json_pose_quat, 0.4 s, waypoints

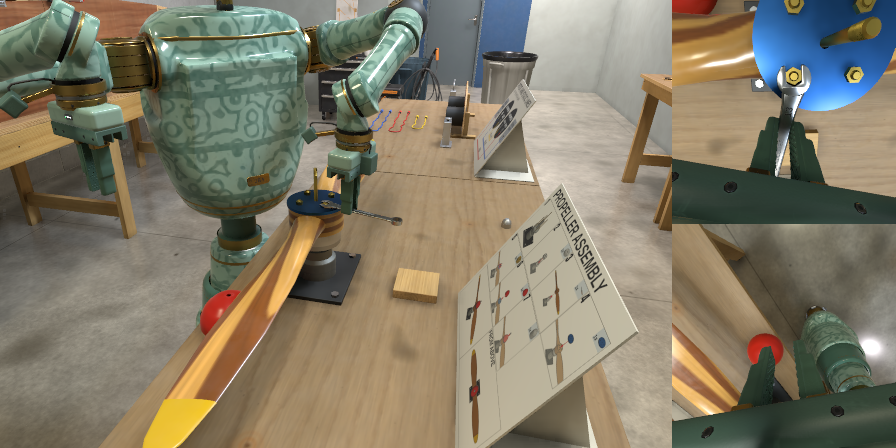R 389 -379 1167, 0 0 -100, -93 -36 0, 21. L 469 34 1054, -4 -1 -100, -44 90 1, 13. Base. Camera 1141 -484 1433, -73 52 -44, 58 81 0
{"right": {"position": [0.389, -0.379, 1.167], "rotation": [0.000, 0.825, -0.566, 0.002], "gripper": 0.021}, "left": {"position": [0.469, 0.034, 1.054], "rotation": [0.023, 0.224, -0.974, 0.002], "gripper": 0.013}, "base": [0.000, 0.000, 0.000]}

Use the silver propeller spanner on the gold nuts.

{"left": {"position": [0.472, 0.028, 1.053], "rotation": [0.024, 0.167, -0.986, 0.005], "gripper": 0.007}}
